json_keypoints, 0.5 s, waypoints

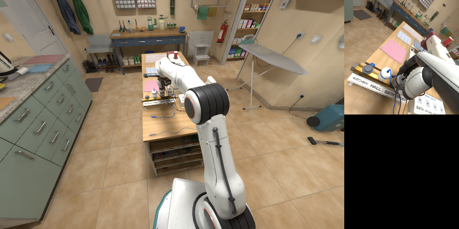R 751 364 140, 0 0 -100, 97 25 0, 29, tips 21 40 176, 33 90 178, 8 89 177, -15 60 80, -31 59 72. Camera 20 170 686, 67 10 -74, 16 -99 0
{"arm": {"points": [751.7, 363.7, 259.6, 727.8, 357.7, 139.7, 774.9, 370.0, 139.6], "thumb": [20.7, 39.8, 176.4], "index": [33.1, 90.2, 177.6], "middle": [7.9, 89.4, 177.1], "ring": [-14.6, 60.2, 79.7], "little": [-31.0, 59.5, 72.4]}}

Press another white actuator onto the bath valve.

{"arm": {"points": [750.9, 363.6, 259.6, 735.0, 359.4, 139.5, 767.9, 368.0, 139.6], "thumb": [22.7, 64.9, 168.4], "index": [31.1, 77.3, 173.6], "middle": [7.9, 78.6, 173.2], "ring": [-14.9, 60.6, 79.2], "little": [-30.4, 59.4, 72.4]}}
